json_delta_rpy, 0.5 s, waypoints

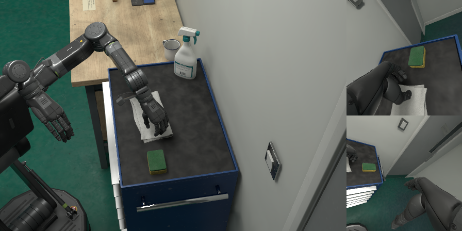R 365 58 316, 0 0 -100, 100 0 0, 96, tips 15 -12 123, 21 106 124, 4 106 125, -13 107 122, -28 104 102. L 498 390 70, -6 1 -100, -99 14 6, 34, tips 15 -22 124, 21 -71 125, 4 -72 125, -12 -72 122, -27 -73 109. Camera 1183 -471 1377, -38 55 -74, 82 57 1

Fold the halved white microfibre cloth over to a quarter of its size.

{"right": {"position": {"x": 0.6, "y": -0.1, "z": -0.2}, "rotation": {"roll": 0.0, "pitch": 0.1, "yaw": 0.0}}, "left": {"position": {"x": 4.8, "y": 27.8, "z": -23.6}, "rotation": {"roll": 0.3, "pitch": 2.9, "yaw": -30.0}, "grip": 0.35, "thumb": {"thumb_x": 0.1, "thumb_y": 0.2, "thumb_z": 0.0}, "index": {"index_x": 0.0, "index_y": -0.1, "index_z": 0.0}, "middle": {"middle_x": 0.0, "middle_y": 0.7, "middle_z": 0.0}, "ring": {"ring_x": 0.0, "ring_y": -0.1, "ring_z": 0.0}, "little": {"little_x": 0.0, "little_y": -0.2, "little_z": 0.0}}}
